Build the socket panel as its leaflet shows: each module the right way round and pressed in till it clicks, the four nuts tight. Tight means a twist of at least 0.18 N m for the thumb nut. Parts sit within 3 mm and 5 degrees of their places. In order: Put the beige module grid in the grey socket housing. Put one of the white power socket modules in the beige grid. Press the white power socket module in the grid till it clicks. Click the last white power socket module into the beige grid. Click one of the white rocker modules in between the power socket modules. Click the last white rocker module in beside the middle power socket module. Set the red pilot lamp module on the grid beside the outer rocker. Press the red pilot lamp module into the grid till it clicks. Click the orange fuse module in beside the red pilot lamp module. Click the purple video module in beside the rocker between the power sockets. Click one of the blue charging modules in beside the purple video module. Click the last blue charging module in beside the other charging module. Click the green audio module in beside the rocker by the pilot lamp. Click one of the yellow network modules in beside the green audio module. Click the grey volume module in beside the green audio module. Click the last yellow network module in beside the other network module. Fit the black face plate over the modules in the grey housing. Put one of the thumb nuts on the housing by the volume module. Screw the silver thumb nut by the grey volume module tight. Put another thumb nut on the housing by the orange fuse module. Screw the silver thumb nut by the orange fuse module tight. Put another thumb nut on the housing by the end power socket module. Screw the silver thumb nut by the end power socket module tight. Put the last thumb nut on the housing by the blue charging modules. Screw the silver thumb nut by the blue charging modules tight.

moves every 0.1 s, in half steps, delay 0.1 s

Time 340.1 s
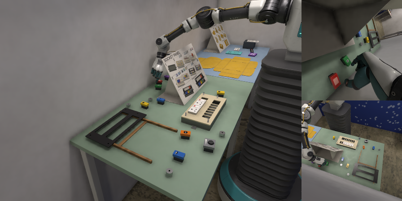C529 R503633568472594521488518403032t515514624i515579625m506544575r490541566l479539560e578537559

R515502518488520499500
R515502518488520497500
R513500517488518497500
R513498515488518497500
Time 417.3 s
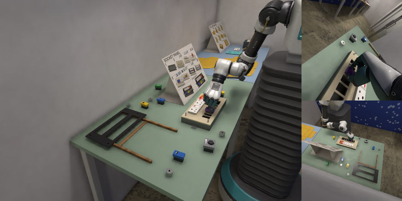C529 R571636465488599507455500411009t515530624i515563625m507545563r489543556l478542551e637607540

hold
R500508500
R500508500
R500510500
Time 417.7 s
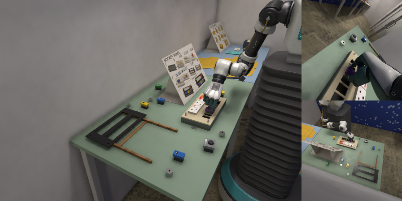C529 R571636464488599506455500411009t515530624i515563625m507545563r489543556l478542551e638607540

hold
R498510500
R498512500
R498514500
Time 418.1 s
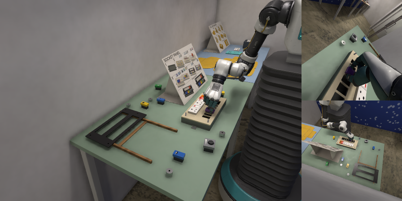C529 R571637464488599506455500411009t515530624i515563625m507545563r489543556l478542551e638607540

hold
R500512500
R500512500
R500514500
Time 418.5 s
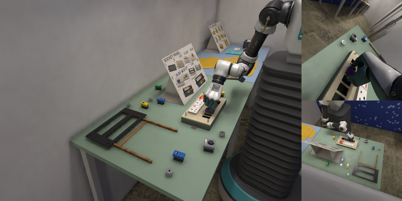C529 R571637464488599506455500411009t515530624i515563625m507545563r489543556l478542551e638607540

R500516502
R500518502
hold
R500518500t504529489i505474489
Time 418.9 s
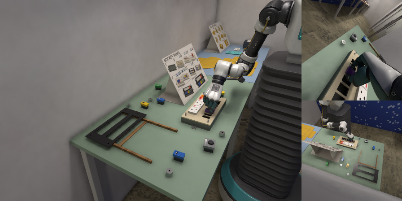C529 R571638464487599506455500411009t515530624i515563625m507545563r489543556l478542551e638607540

hold
R500514500502500498500
R500510500
R500506500
R500502500
R502500500
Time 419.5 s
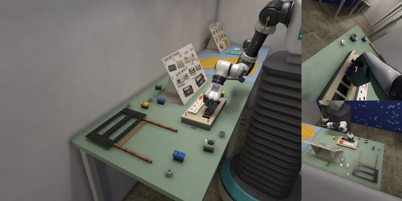C529 R571638464488599507455500411009t515530624i515563625m507545563r489543556l478542551e638607540

hold
hold
R500498498
hold
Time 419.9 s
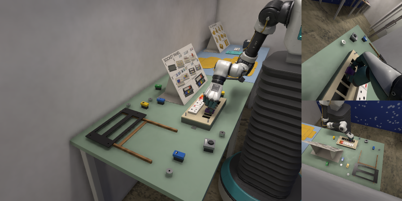C529 R571637465488599507455501411009t515530624i515563625m507545563r489543556l478542551e638607540

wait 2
Rt502525491i504477491
Rt501511497i502490497
Rt500499500i500501500
Rt500497500i500503500
Rt500496500i500504500
Rt500494500i500506500m500499504r500499502l500499503
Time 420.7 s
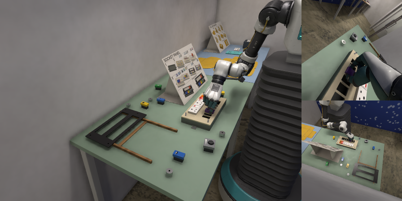C529 R571637465488599507455501411012t515528624i515566625m507545563r489543556l478542551e638607540

Rm500499507r500498506
Rt500497500i500502500m500498507r500500505l501498506
Rm500500506r500500503l501499503
Rm500500504r500500502l500500502
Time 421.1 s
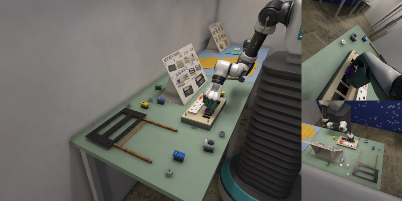C529 R571637465488599507455501411020t515522624i515571625m507543569r490541561l478541554e638607540

Rr500500502l500500502
Rm499500502
Rr500500502
Rl500500501
R502494498l500500501
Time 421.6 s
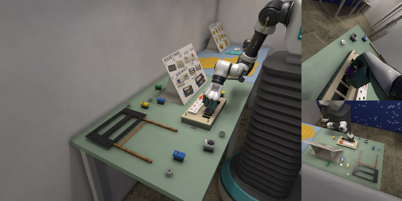C529 R571637465488599507455501411020t515522624i515571625m506543574r490541564l478540558e638607540

R502482498r500499501
R500472500
R498462500r500499501
R498458500l501499501
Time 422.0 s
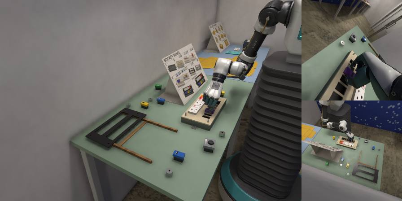C529 R571634465488599507455501411020t515522624i515571625m506543574r490540565l478540559e637607540

R500458498
R500464498
hold
hold
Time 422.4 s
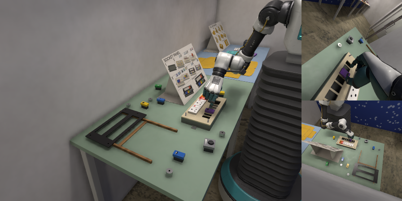C529 R570627465488599507455501411020t515522624i515571625m506543574r490540566l479539560e632605542

hold
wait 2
B501501499
B505506494
B513515486
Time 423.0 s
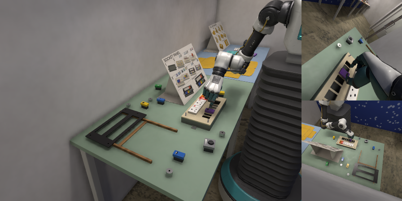C529 R570627465488599507454501411020t515522624i515571625m506543574r490540566l479539560e632605542

B521524478
B528532471
B534539464
R501498494 B539545458
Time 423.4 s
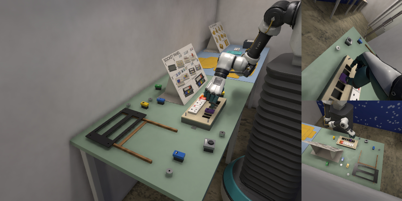C529 R571627459489599508448501414020t515522624i515571625m506543574r490540566l479539560e637606532

B543548455
B546551452
B546551451
B546551451
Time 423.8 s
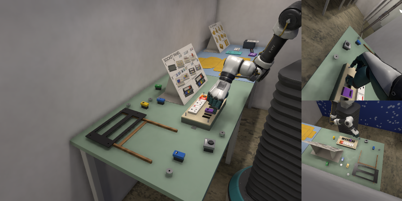C529 R571627447490599509438501422020t515522624i515571625m506543574r490540566l479539560e645605512

B544549454
B540545458
B535539463
B529533469
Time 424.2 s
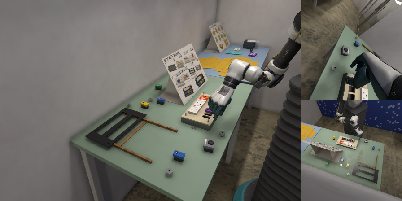C529 R569627434491599511428501431020t515522624i515571625m506543574r490540566l479539560e652605491

B522525476
B514517484
B506507493
hold
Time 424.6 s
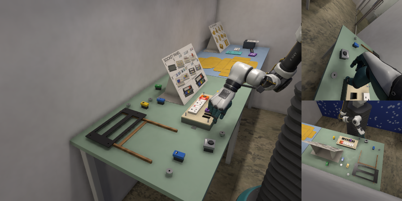C529 R567627429492599511424501435020t515522624i515571625m506543574r490540566l479539560e654605479

hold
hold
hold
hold
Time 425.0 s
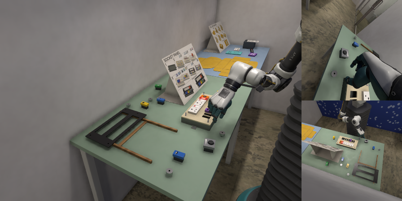C529 R568627430492599511424501435020t515522624i515571625m506543574r490540566l479539560e654605478

hold
hold
hold
hold
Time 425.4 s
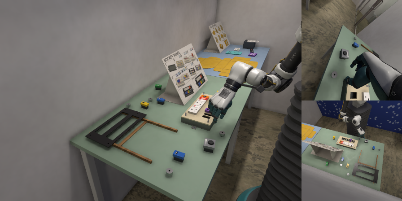C529 R568627430492599511424501435020t515522624i515571625m506543574r490540566l479539560e654605477

hold
R493498494498506500500t500494500i500506500
R486498491497510497500t500486500i500515500
R476500487493516496500
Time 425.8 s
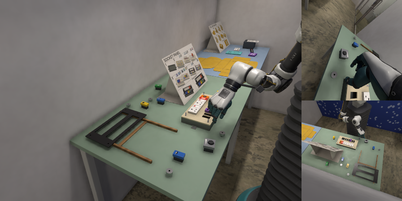C529 R567627430492599510423500437024t515519624i515574625m506543574r490540566l479539560e654605477

R471502483491522496500
R462504479489528494500
R456502476490530492500
R453502473488532491500
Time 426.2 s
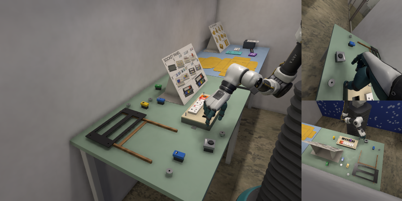C529 R561628426497600505414500449041t515508624i515586625m506543574r490540566l479539560e650608470

R451504473488534491500
R451506473490536490500
R453504473490536490500
R452502469492536490500
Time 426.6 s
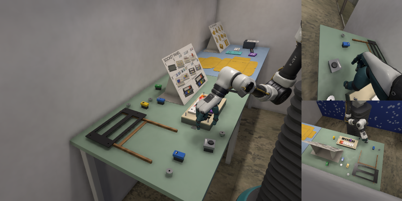C529 R551629421505600497405503470041t515508624i515586625m506543574r490540566l479539560e642610457

R450502468492536490500
R449500464494536489500
R450500466496536489500
R451498464498536491500
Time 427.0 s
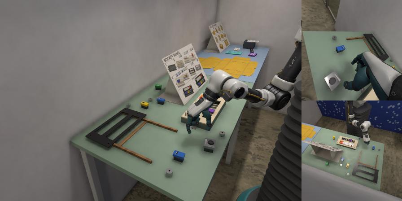C529 R542630415511599489401510494041t515508624i515586625m506543574r490540566l479539560e633610444

R452498465499538494500
R456498459503538497500
R458498458506536499500
R459498456508534502500
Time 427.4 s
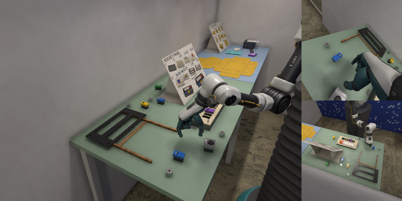C529 R532630408512598486403515519041t515508624i515586625m506543574r490540566l479539560e624606431

R460498456509530506500
R464498457512526509500
R472498459514522509500
R476496462512518509500
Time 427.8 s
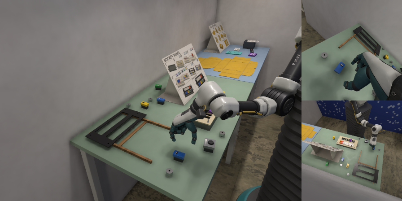C529 R524631400507599491408510538041t515508624i515586625m506543574r490540566l479539560e619600418

R481496467512512509500
R485502474510508508500
R490508479507506508500
R495512487503504505500
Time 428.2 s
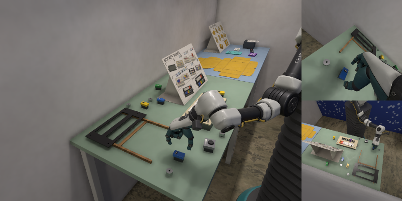C529 R520631394501600499411502546041t515508624i515586625m506543574r490540566l479539560e616596411

R499512494
R502508498
R502502498
hold
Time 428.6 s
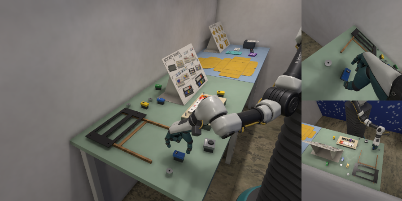C529 R519634393500600500412500547041t515508624i515586625m506543574r490540566l479539560e616595410

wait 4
R504496501
R506496501
hold
hold
